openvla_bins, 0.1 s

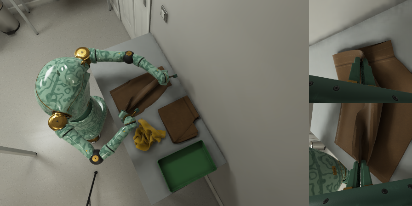R -223 66 1419, -35 -32 88, 75 47 46, 4. L 84 -205 1547, 12 -15 98, -7 98 16, 5. Base. Camera 2224, 6 -33 -94

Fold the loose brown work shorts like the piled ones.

128 129 128 128 128 128 7 128 128 128 128 128 128 6 128 128 128
